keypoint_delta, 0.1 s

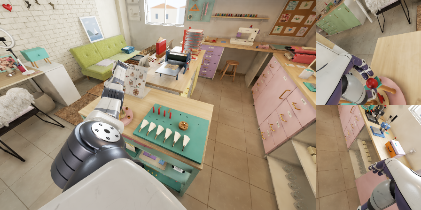R 446 297 104, 0 100 0, 93 0 38, 96, tips 15 -12 123, 21 106 124, 4 106 125, -13 107 122, -28 104 102. L -348 516 720, 0 100 0, 97 0 24, 27, tips 15 -26 124, 24 -68 126, 6 -68 125, -9 -40 66, -21 -39 59. Head 51 42. Camera 720, 0 67 74, 100 0 0

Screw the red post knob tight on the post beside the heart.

R500500500 L500500500491501496509501502t500496500i500505500m500504500r500500500l500500499
